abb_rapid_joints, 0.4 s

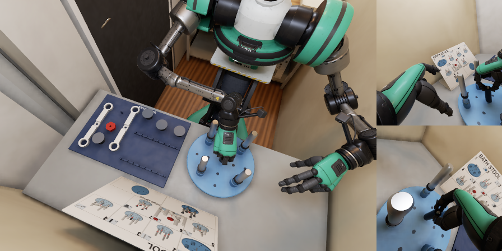R joints 69 20 -79 108 35 -81 63, 445 82 123, 0 1 -100, 93 37 0, 15, tips 15 30 124, 24 60 126, 6 61 125, -10 43 56, -22 42 51. L joints 3 41 22 120 83 -65 -7, 470 268 246, 26 -52 -81, -85 28 -45, 96, tips 15 12 123, 24 -105 124, 6 -106 125, -10 -40 66, -22 -39 60. Torso joints 278. Base. Camera 715 36 804, -42 -17 -89, -43 90 2
T_ROB_R: MoveAbsJ [68.9,19.9,-78.7,108.3,34.5,-81.2,62.6], vmax, fine, tool0;
T_ROB_R: g_MoveTo 15.1;
T_ROB_R: Set_thumb [15.2,30.3,124.0];
T_ROB_R: Set_index [24.4,60.1,125.5];
T_ROB_R: Set_middle [5.6,60.6,124.9];
T_ROB_R: Set_ring [-10.1,42.9,55.6];
T_ROB_R: Set_little [-22.0,41.8,50.7];
T_ROB_L: MoveAbsJ [3.2,40.8,21.7,120.3,82.9,-64.7,-6.7], vmax, fine, tool0;
T_ROB_L: g_MoveTo 96.0;
T_ROB_L: Set_thumb [15.1,12.3,123.0];
T_ROB_L: Set_index [23.7,-105.4,124.3];
T_ROB_L: Set_middle [5.9,-106.1,125.3];
T_ROB_L: Set_ring [-9.8,-40.1,66.5];
T_ROB_L: Set_little [-21.5,-39.2,60.2];
Set_torso [278.1];
Set_base [0.0,0.0,0.0];

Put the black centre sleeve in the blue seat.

T_ROB_R: MoveAbsJ [66.6,20.0,-80.4,106.9,31.6,-78.5,63.1], vmax, fine, tool0;
T_ROB_R: g_MoveTo 0.2;
T_ROB_R: Set_thumb [16.4,41.1,120.9];
T_ROB_R: Set_index [23.0,53.7,123.6];
T_ROB_R: Set_middle [5.6,56.2,123.2];
T_ROB_R: Set_ring [-10.3,43.1,55.3];
T_ROB_R: Set_little [-21.5,41.6,50.9];
T_ROB_L: MoveAbsJ [3.3,40.8,21.6,120.2,82.9,-64.7,-6.8], vmax, fine, tool0;
T_ROB_L: Set_thumb [15.0,12.0,123.1];
T_ROB_L: Set_index [23.8,-105.4,124.3];
T_ROB_L: Set_middle [5.5,-106.2,125.3];
T_ROB_L: Set_ring [-9.8,-39.7,66.2];
T_ROB_L: Set_little [-21.4,-39.2,60.1];
Set_base [0.1,0.1,0.0];
